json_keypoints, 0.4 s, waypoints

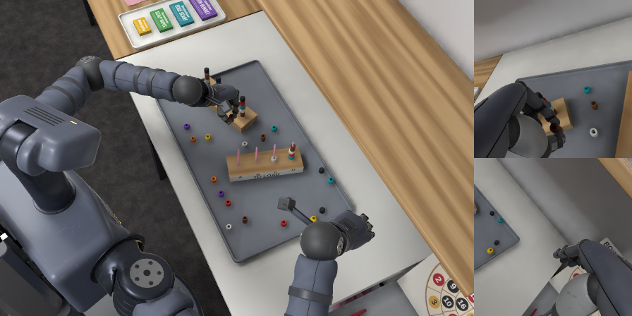R 440 -400 253, 0 0 -100, 100 0 0, 96, tips 15 -12 123, 21 106 124, 4 106 125, -13 107 122, -28 104 102. L 567 69 114, 5 -18 -98, -98 -18 -2, 3, tips 15 -33 124, 16 -57 126, 6 -44 67, -10 -41 59, -21 -40 54. Camera -8 -575 1301, 35 38 -85, 73 -68 -1
{"right": {"points": [440.4, -400.2, 372.6, 382.2, -400.4, 252.6, 498.2, -400.4, 252.5], "thumb": [15.0, -12.0, 123.1], "index": [21.1, 105.7, 124.2], "middle": [4.0, 106.2, 125.3], "ring": [-12.5, 106.7, 121.6], "little": [-28.1, 104.4, 102.2]}, "left": {"points": [560.9, 91.2, 232.0, 555.6, 67.2, 114.0, 577.9, 71.3, 114.3], "thumb": [15.0, -32.7, 124.1], "index": [15.9, -56.8, 125.9], "middle": [6.3, -43.9, 66.6], "ring": [-10.2, -40.9, 59.4], "little": [-21.3, -40.5, 54.1]}}

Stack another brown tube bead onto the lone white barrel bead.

{"right": {"points": [440.3, -400.3, 372.7, 382.1, -400.4, 252.7, 498.1, -400.3, 252.6]}, "left": {"points": [579.5, -53.1, 265.3, 577.8, -76.6, 147.2, 597.4, -72.9, 147.9], "thumb": [15.7, -38.5, 123.0], "index": [16.7, -50.5, 123.9], "middle": [6.2, -43.7, 66.4], "ring": [-10.4, -41.1, 59.3], "little": [-20.7, -40.4, 54.0]}}
